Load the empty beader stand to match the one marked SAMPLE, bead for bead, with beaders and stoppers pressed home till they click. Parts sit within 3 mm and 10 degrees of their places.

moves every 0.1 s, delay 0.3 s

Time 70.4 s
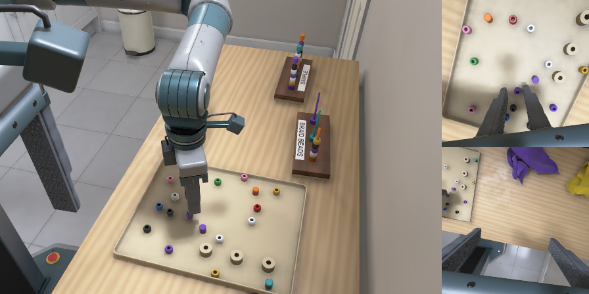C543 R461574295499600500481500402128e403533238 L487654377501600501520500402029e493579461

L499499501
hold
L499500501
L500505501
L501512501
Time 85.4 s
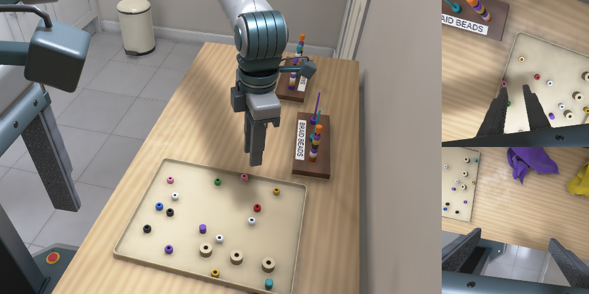C543 R461574295499600500481500402128e403533238 L516638394501600501520501402029e491567475

L442519469
L441519470
L441519470
L442517470
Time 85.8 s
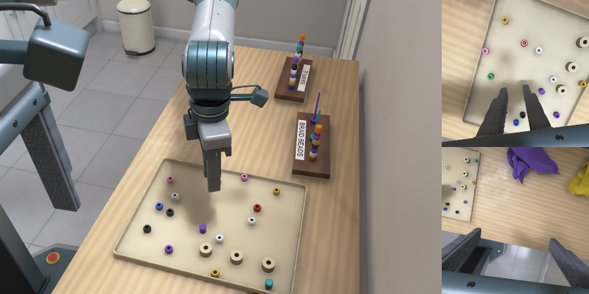C543 R461574295499600500481500402128e403533238 L495645383501600501520501402029e492572468

L444515472
L459510480
L475506489
L490502496
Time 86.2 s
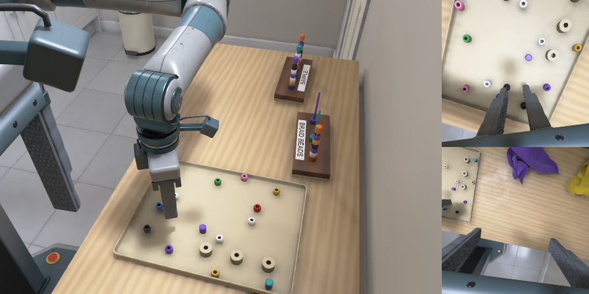C543 R461574295499600500481500402128e403533238 L474652372501600501520501402029e493578455

hold
hold
hold
hold
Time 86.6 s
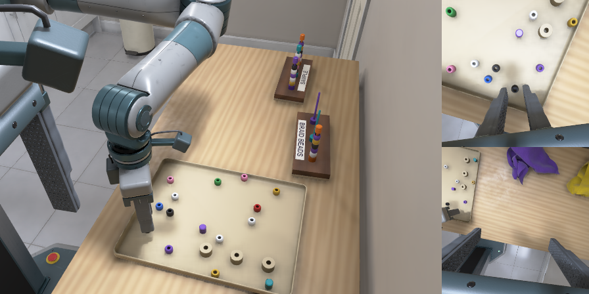C543 R461574295499600500481500402128e404533238 L465654367500600501520501402029e493581447

L499505502
L499511503
L498516503
L498517502
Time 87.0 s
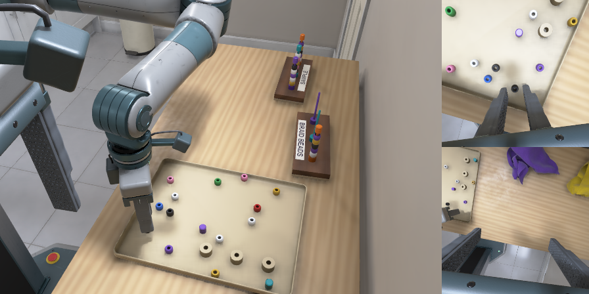C543 R461574295499600500481500402128e403533238 L465655367500600501520501402029e493581447

L499514501
L499509501
hold
hold
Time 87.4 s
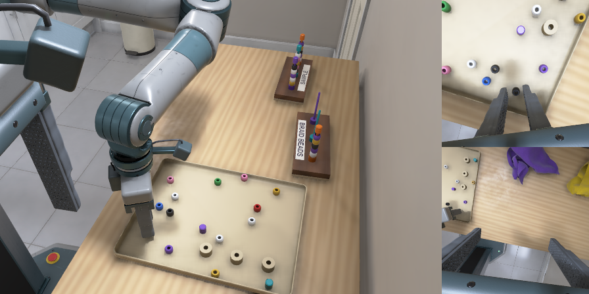C543 R461574295499600500481500402128e403533238 L465660368500600501520501402029e493585447

hold
L499499501500500500471
hold
hold
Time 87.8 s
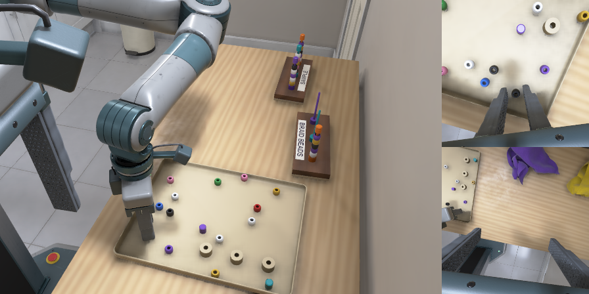C543 R461574295499600500481500402128e403533238 L465662368500600501520501402029e492586447

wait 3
L499489501
L501479502
L511470509
L523469518
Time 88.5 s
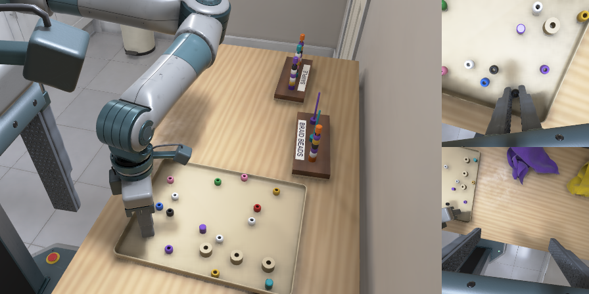C543 R461574295499600500481500402128e403533238 L465662368500600501520501402014e492586447

L536472528
L546476535
L551479538e497480544
L553480537
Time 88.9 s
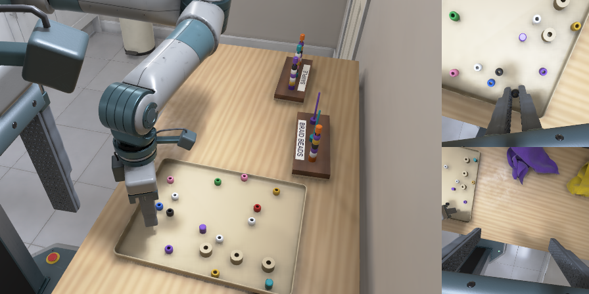C543 R461574295499600500481500402128e403533238 L469653370500600501520501402014e493580450

L553480536
L552480537
L553481538
L553482538
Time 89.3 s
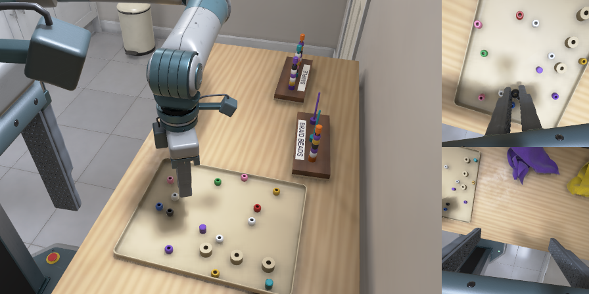C543 R461574295499600500481500402128e403533238 L486646382500600500520500402014e493573466

L554483538
L553483538
L553483537
L553482537
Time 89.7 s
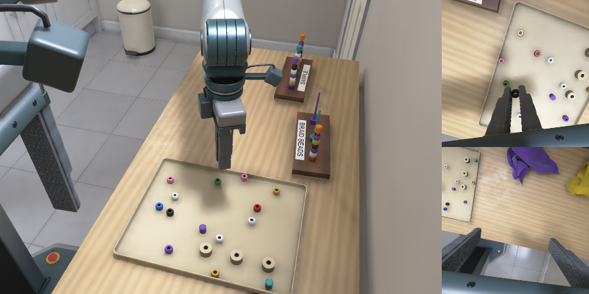C543 R461574295499600500481500402128e403533238 L505639395499600500520501402014e490569477

L552482537
L551483538
L551486538
L552489538
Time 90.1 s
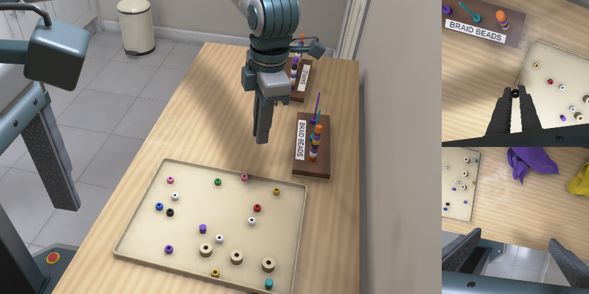C543 R461574295499600500481500402128e403533238 L525633407499600500520501402014e489566483

L554492538
L552494537
L539495528
L523497517
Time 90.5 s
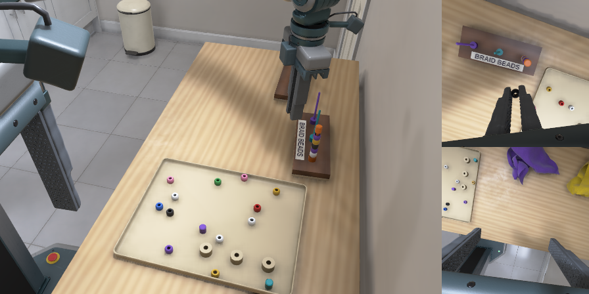C543 R461574295499600500481500402128e403533238 L544628420499600500520500402014e489563484

L509498507
hold
hold
hold
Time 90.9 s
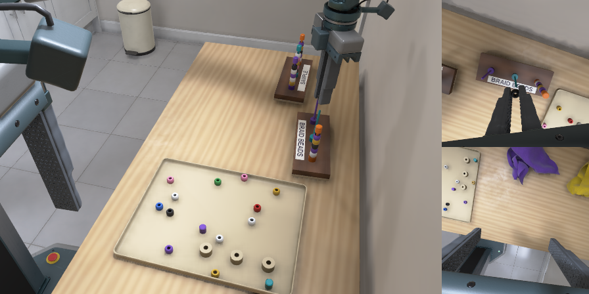C543 R461574295499600500481500402128e403533238 L559627430499600500520500402014e490562479

hold
hold
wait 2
L499500499
hold
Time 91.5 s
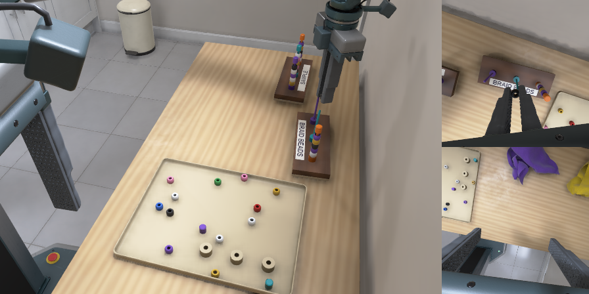C543 R461574295499600500481500402128e403533238 L560627431500600501520501402014e490562479

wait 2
L498499501
L498500501
L496507499
L495516496
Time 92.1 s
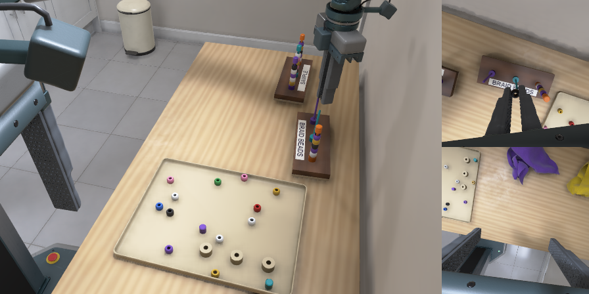C543 R461574295499600500481500402128e403533238 L560627430500600501520501402014e490562479

L496521497
L498520499
L498522502
L497527504
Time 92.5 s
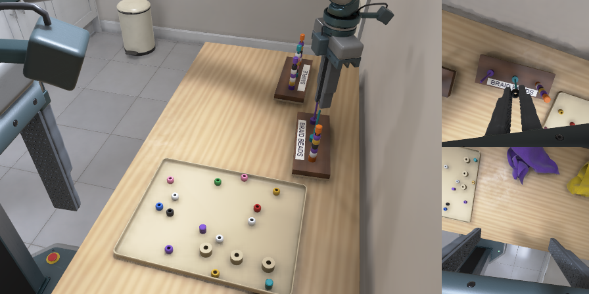C543 R461574295499600500481500402128e403533238 L559631430500600501520501402014e490564479

L497533504
L498538504
L499536502
L499531501
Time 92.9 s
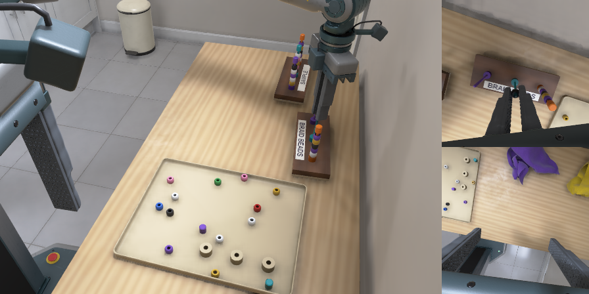C543 R461574295499600500481500402128e403533238 L559639430500600501520501402014e490568479

L499520500
L499511500499500499515
hold
L499501500500500500500
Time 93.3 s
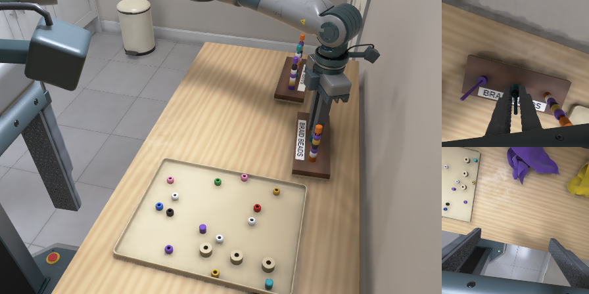C543 R461574295499600500481500402128e403533238 L559652431500600501520501402014e490575479

hold
hold
L499499501
hold
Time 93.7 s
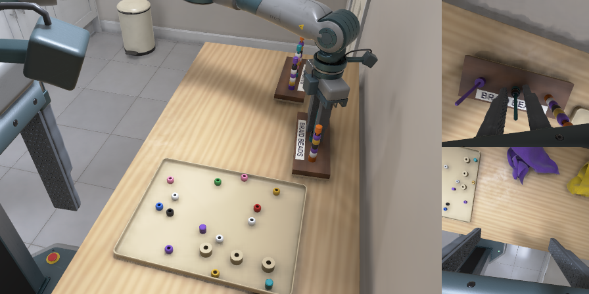C543 R461574295499600500481500402128e403533238 L559654430500600500520500402029e489577479

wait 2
L499494501
L499487501
L499475500e501485499
L499464500
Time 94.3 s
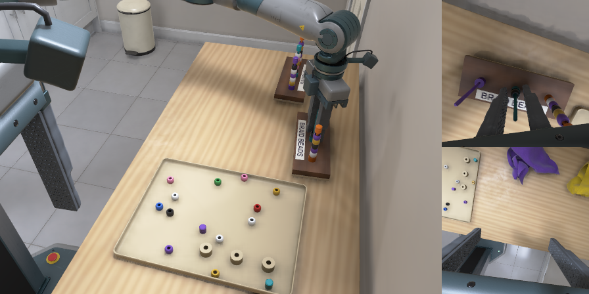C543 R461574295499600500481500402128e403533238 L559654430500600501520501402029e490577479

L500452500
L496447499
L482457495
L466474489
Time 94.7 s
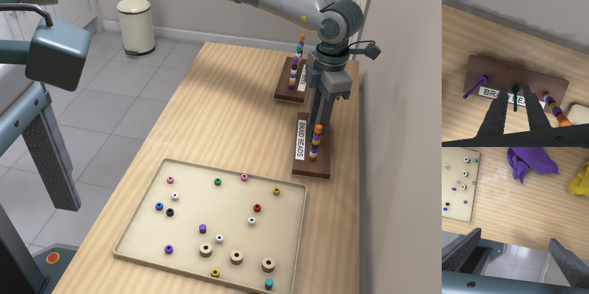C543 R461574295499600500481500402128e403533238 L559647430500600501520501402029e490572480

L452494483
L445506480
L440515479
L438518480
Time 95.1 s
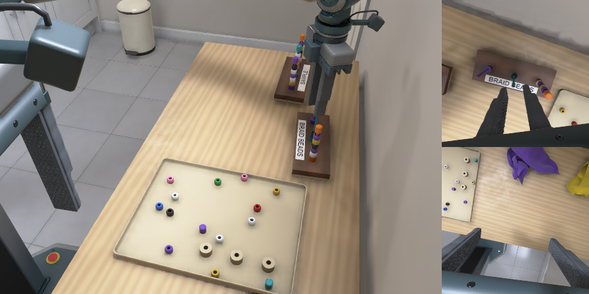C543 R461574295499600500481500402128e403533238 L554632429500600501520500402029e489564483

L438519481
L439520480
L440520479
L439520477
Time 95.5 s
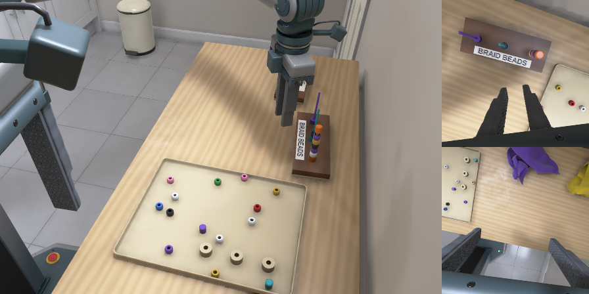C543 R461574295499600500481500402128e403533238 L534636422501600501520501402029e486566491

L438520476e502512494
L437519476e503512492
L437519477e504513490
L437518479e505515486
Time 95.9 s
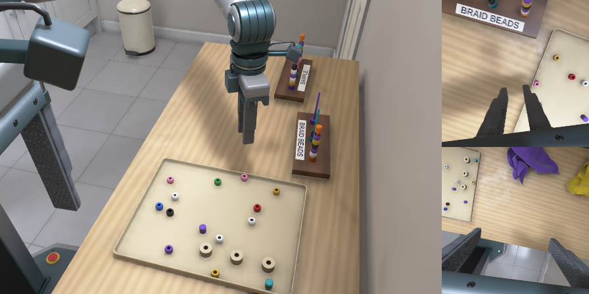C543 R461574295499600500481500402128e403533238 L513643415501600501520501402029e485571494

L438518479e506517482
L440517479e507518479
L455512485e506513481
L472507491
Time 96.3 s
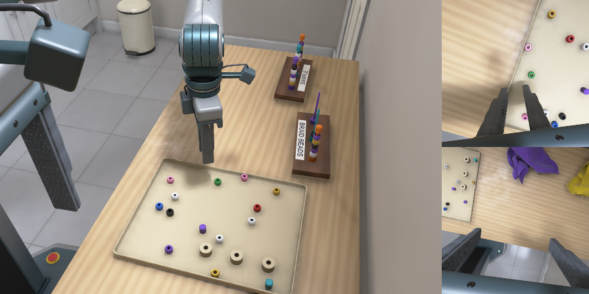C543 R461574295499600500481500402128e403533238 L491650407501600501520500402029e486575491

hold
hold
hold
hold
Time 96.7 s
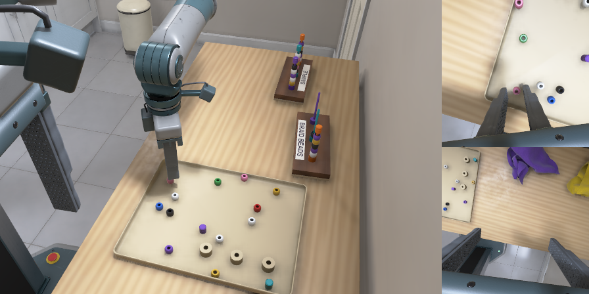C543 R461574295499600500481500402128e403533238 L474655401501600501520501402029e488579484

hold
L499505500
L499511499
L499516499
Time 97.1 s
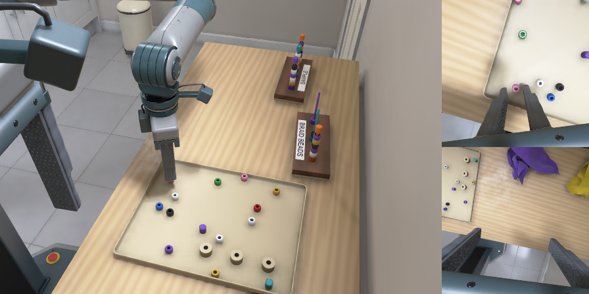C543 R461574295499600500481500402128e403533238 L474655401500600501520501402029e488580483

L500517500
L500514501
L499509501
L499504501
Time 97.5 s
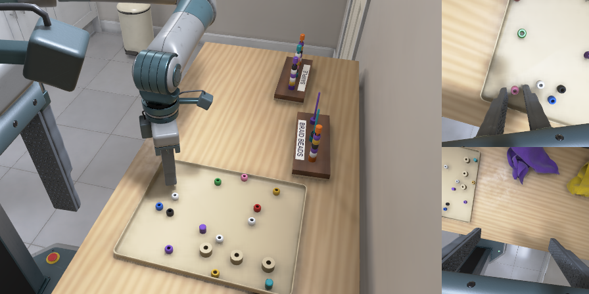C543 R461574295499600500481500402128e403533238 L474659400500600501520501402029e488582483

L499501501
hold
L499499501500500500471
hold
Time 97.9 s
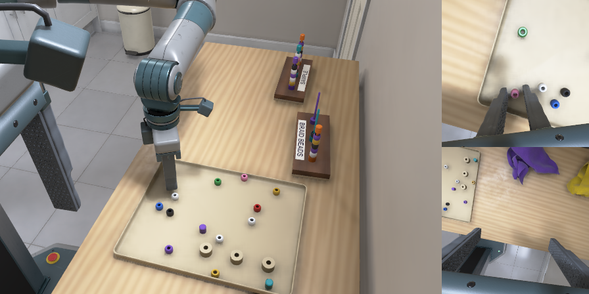C543 R461574295499600500481500402128e403533238 L474662401500600501520501402029e487585483

hold
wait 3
L499489501
L501479502
L513470506
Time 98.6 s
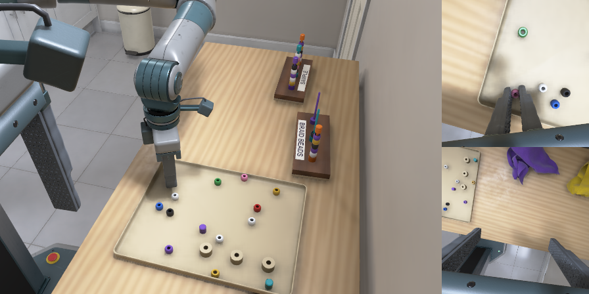C543 R461574295499600500481500402128e403533238 L474662401500600501520501402014e487585483

L527468512
L543470518
L553474521
L559478523
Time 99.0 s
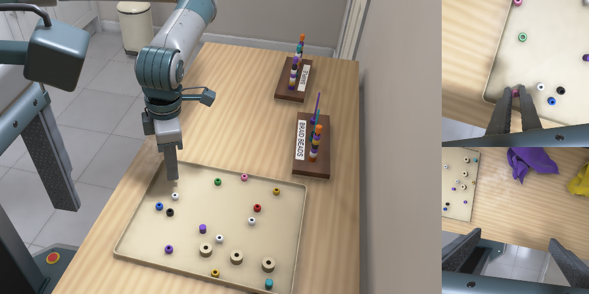C543 R461574295499600500481500402128e403533238 L476655402500600501520501402014e488581484

L561479523
L561480523e497483509
L562480523
L563479523
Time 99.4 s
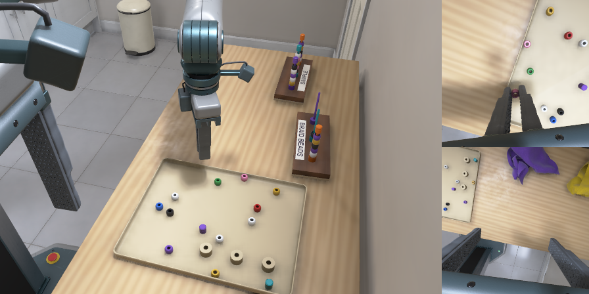C543 R461574295499600500481500402128e403533238 L495646408499600500520501402014e486574491

L563480524
L561479524
L560478524
L560478523
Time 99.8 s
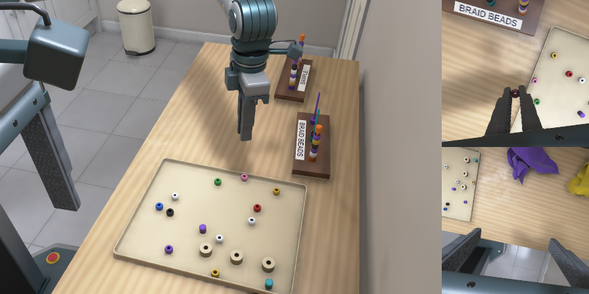C543 R461574295499600500481500402128e403533238 L518639416499600500520501402014e485568493

L560480523
L561483523
L559485522
L543489517
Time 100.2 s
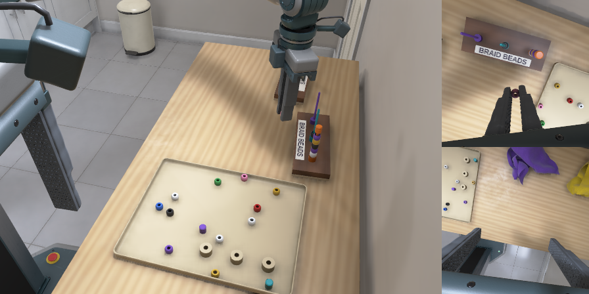C543 R461574295499600500481500402128e403533238 L540632424498600500520500402014e486565490

L525493509
L509497504
hold
hold
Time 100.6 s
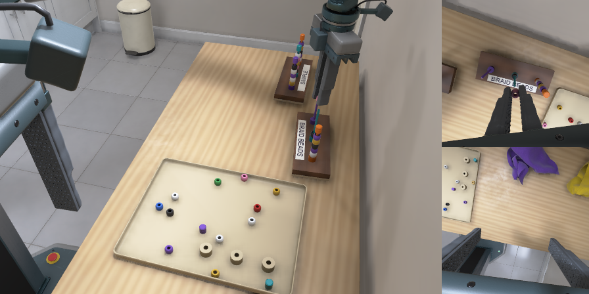C543 R461574295499600500481500402128e403533238 L559627430498600500520500402014e490562480

hold
hold
L498502500
L496505500
L494510500
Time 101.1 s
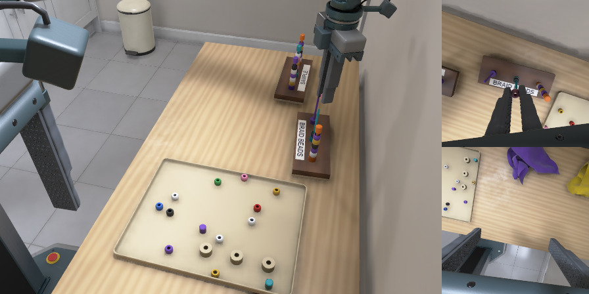C543 R461573295499600500481500402128e403533238 L560627431500600501520501402014e490562479

L494514500
L495516500
L498519500
L499526501
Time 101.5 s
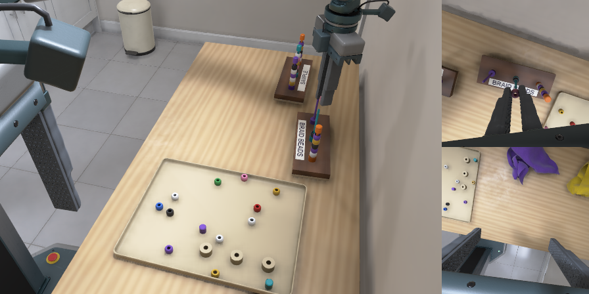C543 R461574295499600500481500402128e403533238 L559629431500600501520501402014e490563479

L500535501
L499539501
L499538500499500499500
L498527500
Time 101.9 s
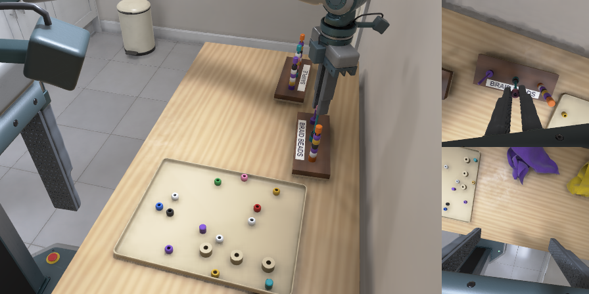C543 R461574295499600500481500402128e403533238 L559636430500600501520501402014e490567480

L498516500500500499515
hold
L499501500500500500500
hold
